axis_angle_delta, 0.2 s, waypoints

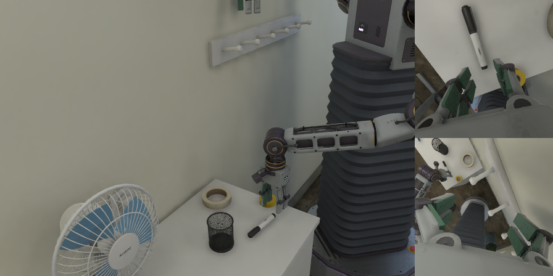R 570 -11 645, 0 0 -100, 0 -100 0, 112. L 570 332 68, 0 0 -100, 61 -79 0, 50. Camera 859 1197 779, -8 -89 -45, -99 12 -7

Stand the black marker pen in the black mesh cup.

right position: 0.0 0.0 0.0; rotation: 0.74 -0.66 -0.10 0.1
left position: 0.2 0.0 -1.7; rotation: -0.99 0.11 -0.05 0.5
